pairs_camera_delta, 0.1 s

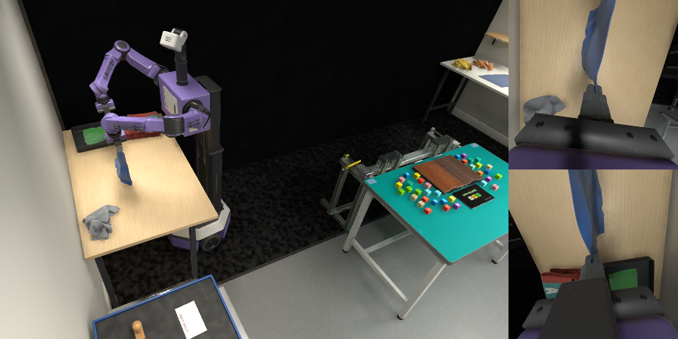R -839 -282 1982, 5 81 59, -89 30 -34, 2. L -713 -110 1800, -12 56 82, 89 -30 34, 2. Base. Camera 2219, 8 -75 -65

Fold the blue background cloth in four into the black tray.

R: position x=+29 y=+3 z=+26 rotation rx=+1.6 ry=+2.0 rz=-2.2 grip=-1 | L: position x=+31 y=+3 z=+25 rotation rx=+1.6 ry=+2.0 rz=-2.2 grip=-2
